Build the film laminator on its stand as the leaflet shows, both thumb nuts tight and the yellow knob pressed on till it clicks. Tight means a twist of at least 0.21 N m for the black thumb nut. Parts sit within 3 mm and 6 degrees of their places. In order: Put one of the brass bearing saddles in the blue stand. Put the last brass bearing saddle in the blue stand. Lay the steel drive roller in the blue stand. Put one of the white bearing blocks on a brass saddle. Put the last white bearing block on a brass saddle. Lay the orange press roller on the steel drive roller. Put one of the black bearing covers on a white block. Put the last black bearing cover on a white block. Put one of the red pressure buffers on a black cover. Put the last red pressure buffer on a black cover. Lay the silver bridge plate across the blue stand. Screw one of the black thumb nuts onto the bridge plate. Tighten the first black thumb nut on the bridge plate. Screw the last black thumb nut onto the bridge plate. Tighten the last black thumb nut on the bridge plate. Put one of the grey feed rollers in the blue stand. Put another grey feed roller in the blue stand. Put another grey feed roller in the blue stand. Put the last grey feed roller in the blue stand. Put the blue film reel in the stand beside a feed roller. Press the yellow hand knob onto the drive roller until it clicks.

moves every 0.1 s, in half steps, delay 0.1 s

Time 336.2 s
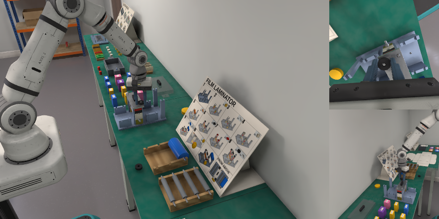C533 R471665523501600499400501501028e421541481

R501500501500620500500
R501500501500620500500
R501500501500622500500
R501500501500622500500
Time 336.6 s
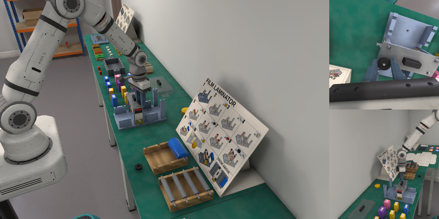C533 R469665522500600499443501582028e421541481

R501500501500620500500
R503500500500620500500
R503500500500622500500
R503500500500622500500
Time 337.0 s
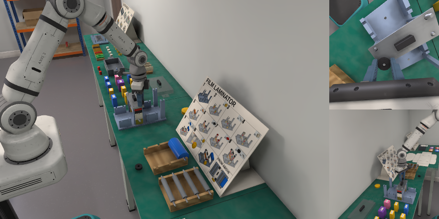C533 R468666523499600499524501597028e421541481

R503500500500620500500
R503500500500620500500
R503500500500622500500
R501500499500622500500
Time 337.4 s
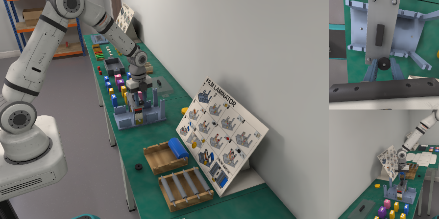C533 R467666524499600500584501555028e421541481

R501500499500620500500
R501500499500616500500
R501500499500592500500
R501500499500564500515
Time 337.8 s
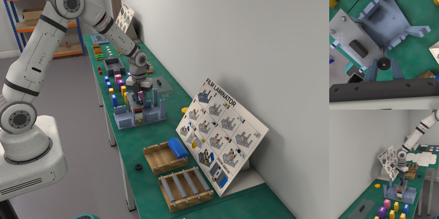C533 R468666526499600501593501464028e421541481

R500500500500532500510
R500500500500512500500
hold
R500500500500496500500
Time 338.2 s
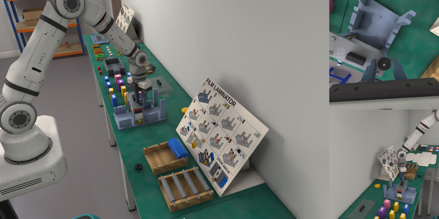C533 R469666526500600501579501438039e421541481

R500498500500474500500
R500498500500446500500
R500498500500416500500
R499500499500394500500
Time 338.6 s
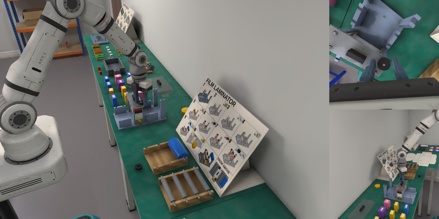C533 R469666526500600501588501453038e421541481

R500500500500384500500
R500500500500380500500
R500500500500380500500
R500500500500380500500
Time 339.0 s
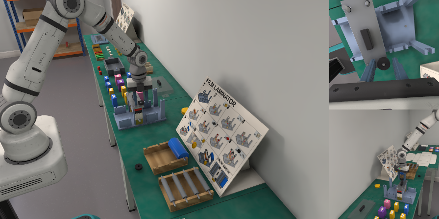C533 R468666525499600500598501518038e421541481

R500500500500382500500
R500500500500380500500
R500500500500380500500
R500498500500380500500
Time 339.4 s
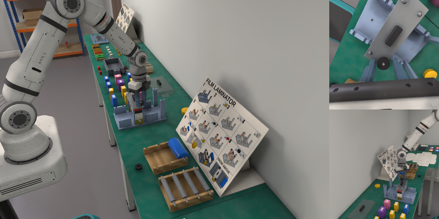C533 R468666524499600500542501591038e421541481

R500498500500382500500
R500498500500382500500
R499500499499380499500
R499500499499380499500
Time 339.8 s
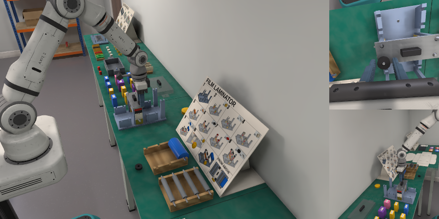C533 R469665523500600499461501592038e421541481

R500500500500380500500
R500500500500380500500
R500500500500380500500
R499500499500380500500
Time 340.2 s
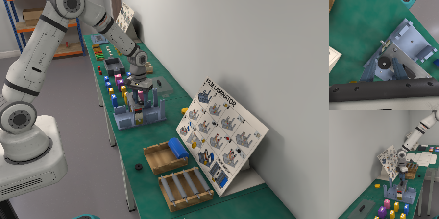C533 R470666523501600499409501542038e421541481

R500500500500382500500
R500500500500382500500
R500500500500380500500
R500500500500380500500
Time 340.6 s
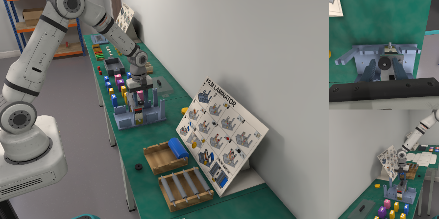C533 R471666524501600500413501451038e421541481

R500498500500380500500
R500498500500380500500
R500498500501380499500
R499500499501384499500
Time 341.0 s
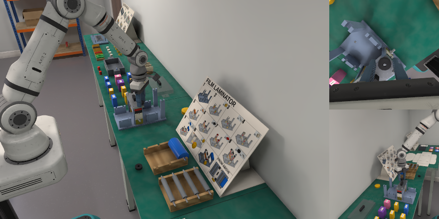C533 R471666525500600501479501402038e421541481

R499500499500402500500
R500500500500426500481
R500500500500458500500
R500500500
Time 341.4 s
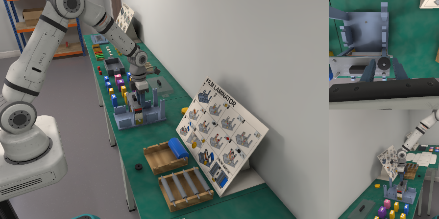C533 R470666526500600501547501412038e421541481

hold
hold
hold
hold
hold
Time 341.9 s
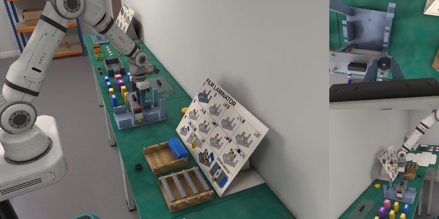C533 R470666526500600501553501415028e421541481

R500500500500526500500
R500500500500556500500
R500500500500586500500
R500500500500606500500
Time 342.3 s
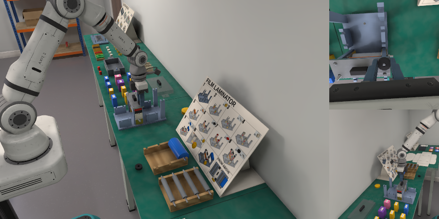C533 R470666526500600501530501405028e421541481

R500500500500618500500
R500500500500622500500
R500500500500622500500
R500500500500620500500
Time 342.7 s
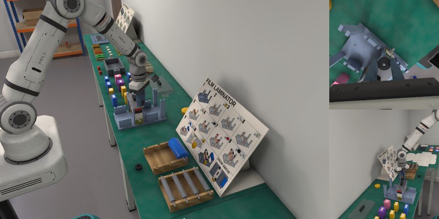C533 R471666525501600501450501413028e421541481

R500500500500620500500
R500500500500620500500
R501500501500622500500
R501500501500622500500
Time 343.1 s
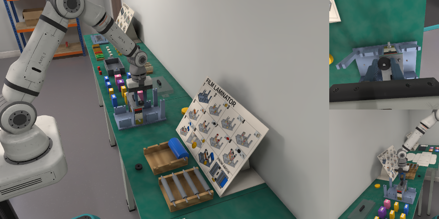C533 R471666523501600500402501480028e421541481

R501500501500622500500
R501500501500620500500
R501500501500620500500
R501500501500620500500
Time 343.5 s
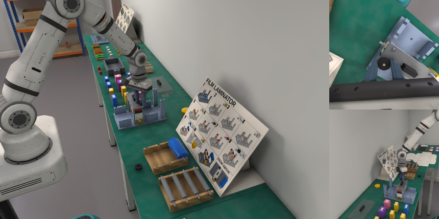C533 R470666522501600499420501561028e421541481

R501500501500622500500
R501500501500622500500
R503500500500622500500
R503500500500620500500
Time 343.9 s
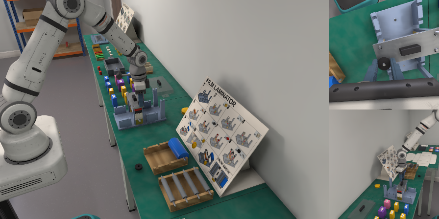C533 R468666523500600498493501600028e421541481

R503500500501620499500
R503500500501620499500
R503500500500622500500
R503500500500622500500
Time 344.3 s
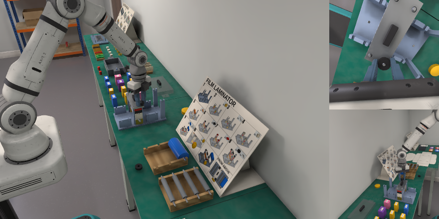C533 R467666524499600499562501578028e421541481

R503500500501622499500
R501500499500620500500
R501500499500620500500
R501500499499616499500
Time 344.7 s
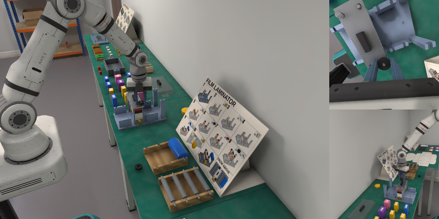C533 R468666525498600500600502504028e421542481

R501500499499594499500
R501500499500564500514
R501500499500532500511
hold
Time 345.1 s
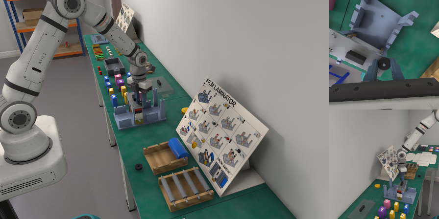C533 R469666526499600501579502439028e421542481

hold
R500500500500496500500
R499500501500474500500
R500500500500446500500
